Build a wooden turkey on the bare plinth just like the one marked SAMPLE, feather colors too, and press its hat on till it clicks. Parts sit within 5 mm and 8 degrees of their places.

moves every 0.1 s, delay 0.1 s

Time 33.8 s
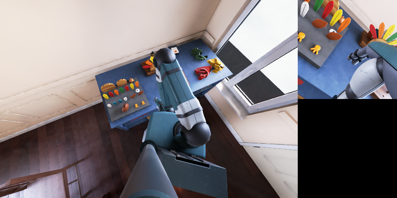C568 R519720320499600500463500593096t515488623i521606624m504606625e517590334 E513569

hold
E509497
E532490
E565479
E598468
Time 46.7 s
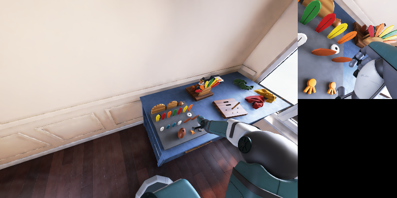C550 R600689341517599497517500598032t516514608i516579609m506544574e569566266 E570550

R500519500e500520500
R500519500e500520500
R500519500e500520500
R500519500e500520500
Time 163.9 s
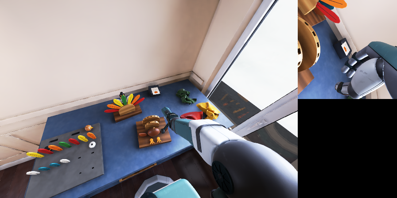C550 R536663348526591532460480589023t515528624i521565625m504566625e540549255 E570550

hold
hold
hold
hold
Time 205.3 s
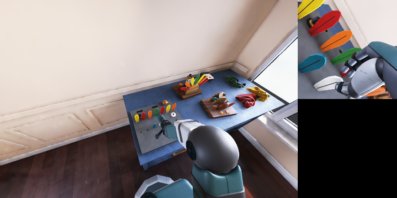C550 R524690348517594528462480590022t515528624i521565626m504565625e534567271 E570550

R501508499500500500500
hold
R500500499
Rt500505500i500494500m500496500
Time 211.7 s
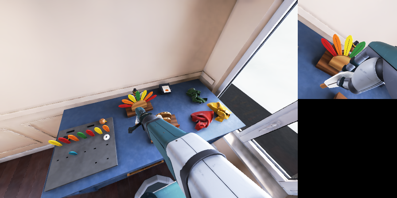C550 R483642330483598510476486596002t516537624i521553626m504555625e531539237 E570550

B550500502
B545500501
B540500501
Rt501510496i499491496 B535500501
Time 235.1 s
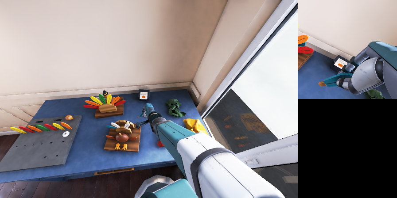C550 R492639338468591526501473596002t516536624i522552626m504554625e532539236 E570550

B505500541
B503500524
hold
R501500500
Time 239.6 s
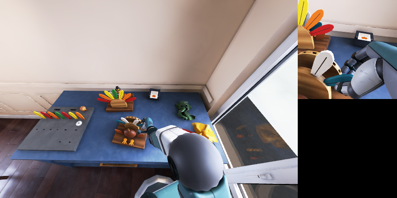C550 R487677337445581522529494595024t516527624i521566625m504565625e522558262 E570550

hold
R501499499t499501500i500499500
R508494498500501500500
R516488497500503500500
R521483501500503499500
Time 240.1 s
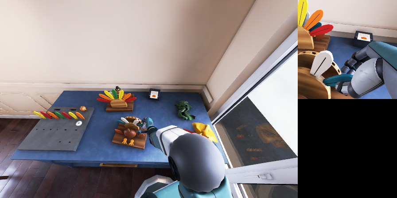C550 R489675336446581523531494595022t515528624i521565626m504565625e524556260 E570550

R518481508500501496500
R503484521499495491500
R488487533499490488500
R480491537499488487500
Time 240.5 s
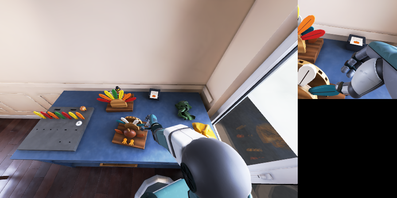C550 R493668343452585521527492596022t515528624i521565626m504565625e526554258 E570550

R478493536499487487500
R478492536499488488500
R479491536499489490500
R487493523500493494500
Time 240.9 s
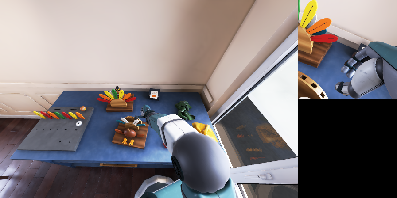C550 R484665358466593512507490599022t515528624i521565626m504565625e523560263 E570550

hold
hold
hold
R500501500500500500500
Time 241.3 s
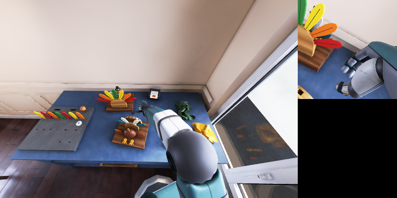C550 R482664362469595510503490599022t515528624i521565626m504565625e522561264 E570550

B499500491
B497500476
R501499500 B495500458
R501499500 B494500445
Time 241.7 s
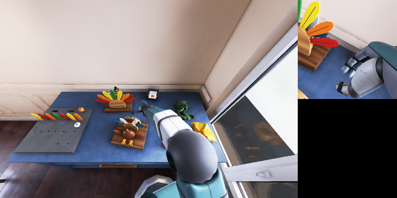C550 R482664362469595510503490599022t515528624i521565626m504565625e523561264 E570550

R502500500 B493500436
R501500500 B493500432
R500500500 B493501433
B493500439
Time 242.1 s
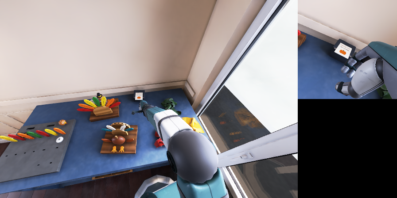C550 R482664362469595510503490599022t515528624i521565626m504565625e524561264 E570550

B494500451
B496500465
B498500483
R499500500 B498500496
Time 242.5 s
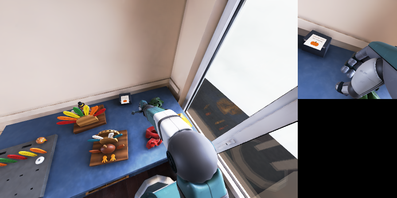C550 R482664362469595510503490599022t515528624i521565626m504565625e522561264 E570550

R498500499 B494500502
B487500502
B481500501
B476500501
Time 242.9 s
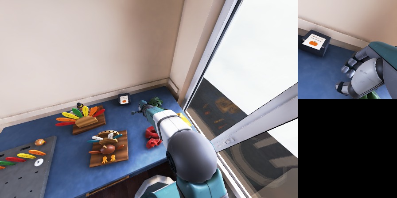C550 R482664362469595510503490599022t515528624i521565626m504565625e521561264 E570550

B470500501
B464500501
B459500501
B455500502
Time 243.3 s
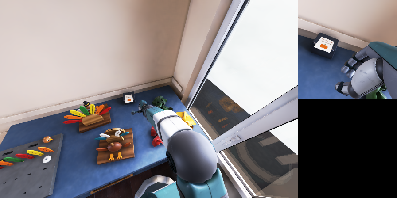C550 R482664362469595510503490599022t515528624i521565626m504565625e520561263 E570550

B450500502
B445500502
B441500502
B438500503
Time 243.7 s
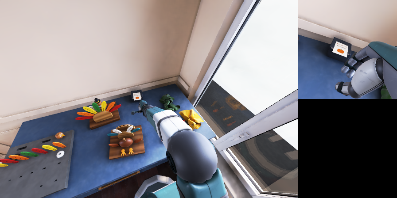C550 R482664362469595510503490599022t515528624i521565626m504565625e519561263 E570550

B434500503
B432500503
B430500503
B429500504
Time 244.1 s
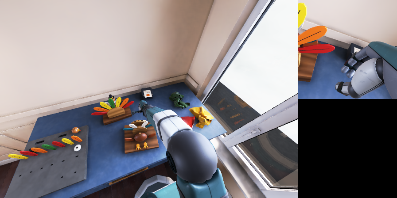C550 R482664362469595510503490599022t515528624i521565626m504565625e519561263 E570550

B427500504
B426500504
B425500503
B426500503
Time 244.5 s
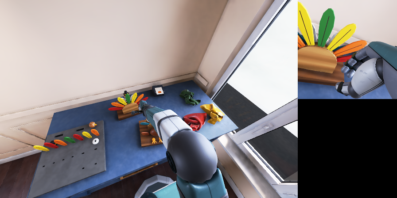C550 R482664362469595510503490599022t515528624i521565626m504565625e518561263 E570550

B427500504
B428499504
B429500503
B432500501
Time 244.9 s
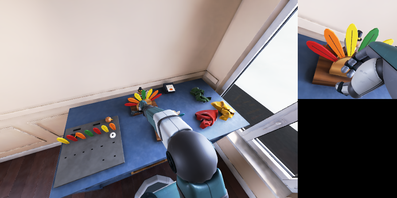C550 R482664362469595510503490599022t515528624i521565626m504565625e519561263 E570550

B435500502
B438500503
B441500503
B445500503
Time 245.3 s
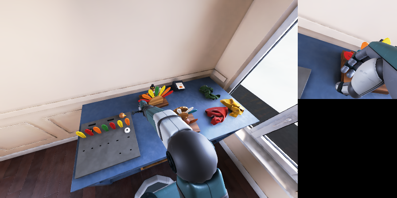C550 R482664362469595510503490599022t515528624i521565626m504565625e519561263 E570550

B449500503
B453500502
B458500502
B464500502
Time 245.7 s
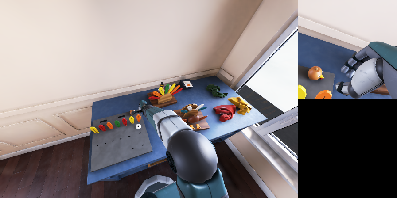C550 R482664362469595510503490599022t515528624i521565626m504565625e520561263 E570550

B470500502
B475500501
B481500501
B487500500
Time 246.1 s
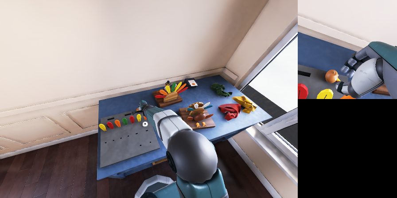C550 R482664362469595510503490599022t515528624i521565626m504565625e522561264 E570550

B492500500
B498500503
B502500515
B504500532
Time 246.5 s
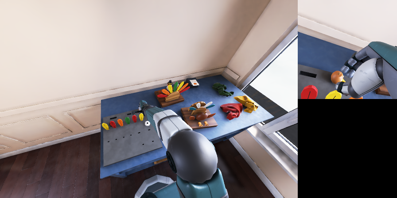C550 R482664362469595510503490599022t515528624i521565626m504565625e522561264 E570550

R499499500 B505500549
R498499499 B506500560
B506500565
R500500500 B506500563
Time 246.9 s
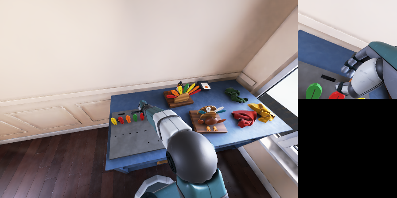C550 R481664362469595510503490599022t515528624i521565626m504565625e521561264 E570550

B506500556
B505500542
B503500525
R502500500
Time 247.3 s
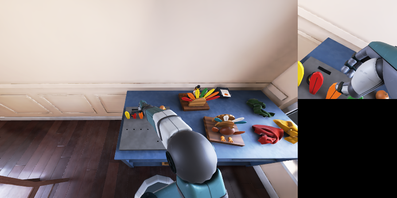C550 R481664362469595510503490599022t515528624i521565626m504565625e522561264 E570550

hold
hold
hold
hold
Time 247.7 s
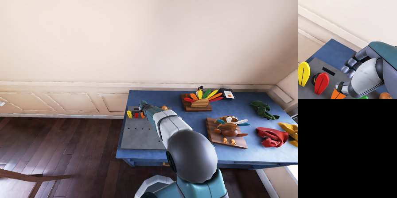C550 R482664362469595510503490599022t515528624i521565626m504565625e522561264 E570550

R507512507501501500500
R513526513501502500500
R512537513501502500500
R507541508
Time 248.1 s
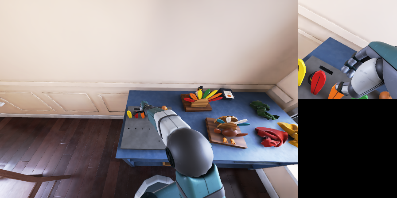C550 R485671365470595512505489599022t515529624i521565626m504565625e522568269 E570550

R504538504501501500500
R501532502
R500518501
R500506499
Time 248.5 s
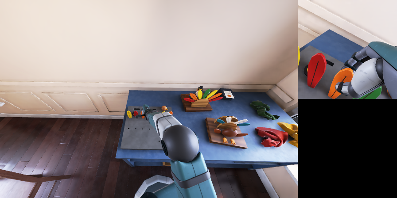C550 R486687367470594512506489599022t515528624i521565626m504565625e521577275 E570550

hold
hold
Rt500505500i500494500m500495500
hold
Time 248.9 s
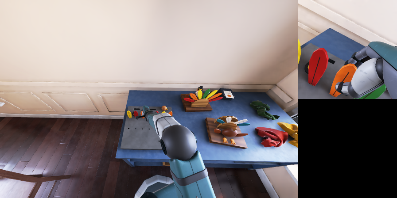C550 R486687367469594513506489599022t515529624i521565626m504565625e521577275 E570550

Ri500494500m500495500
Rt500504500i500494500m500495500
R500500500500500500500t500504500i500494500m500495500
Rt500504500i500494500m500495500
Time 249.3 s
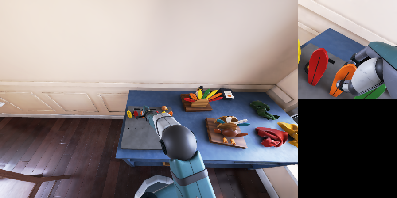C550 R486687367469594513506489599009t515534624i521557626m504558625e521577275 E570550

Rt500504500i500494499m500495500
Rt500499500i500498499m500495500
R500499500t500502499i500497499m500500499
R500494500t501507498i500495499m500500499
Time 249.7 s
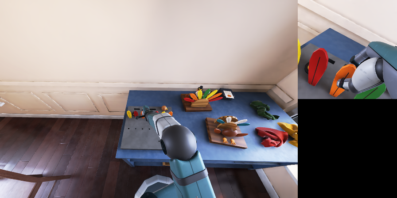C550 R486687367470594513506489599004t515535625i521553626m504553626e521576275 E570550

R501487499t501512496i499493498m501500499
R501482498t501512496i499492497m501497499
R502479497
R508471490500499498500m500496498
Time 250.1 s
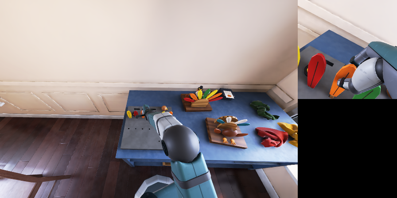C550 R486681367469594513506488599002t515537624i521553626m505555625e522571272 E570550

R518464481501499497500
R528462477501499496500
R536466477501499494500
R541470481501500493500
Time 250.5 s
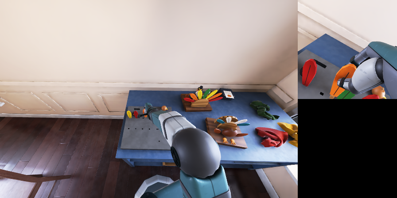C550 R496666359474596514504486599002t515537624i521552626m504554625e528557262 E570550

R544472484501500493500
R547477485501501492500
R550482486500501492500
R552486488500501492500
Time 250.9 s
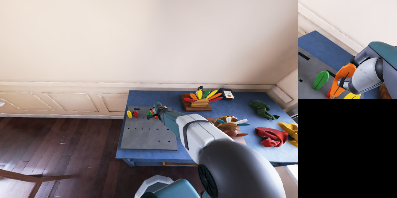C550 R515656352484597516503484599002t515537624i521552626m504554625e536547252 E570550

R553488489500501491500
R554490492500501491500
R555491494500501491500
R555492496499501490500
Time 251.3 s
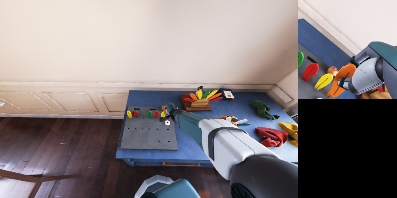C550 R537651348497598517503483598002t515537624i521552626m504554625e543543246 E570550

R556494496499501490500
R556495498499501490500
R556496500498501491500
R555497502498501491500
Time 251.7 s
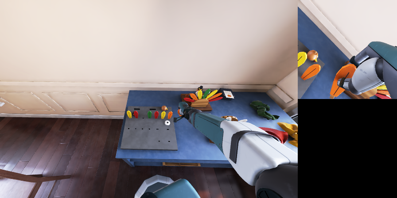C550 R561648347511598516502484599002t515537624i521552626m504554625e549543245 E570550

R555497503498501491500
R557498504498501491500
R558500504498501491500
R557501505498501492500
